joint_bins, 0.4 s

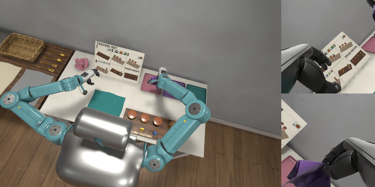R joints 135 30 -141 100 59 -39 90, 618 -200 1127, 26 0 -97, 97 0 26, 0, tips 17 44 122, 22 56 125, 4 51 123. L joints 89 76 -78 137 51 -55 59, 464 228 1131, 31 -17 -94, -91 23 -34, 50, tips 15 -14 125, 21 -79 125, 4 -79 126. Torso joints 355. Base. Camera -40 -115 2051, 46 2 -89, 22 -97 10

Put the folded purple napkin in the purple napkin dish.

128 128 128 128 128 128 128 0 128 128 128 128 128 128 128 128 128 128 128 128 128 128 128 128 133 128 128 128 128 128 128 128 128 128 128 143 51 126
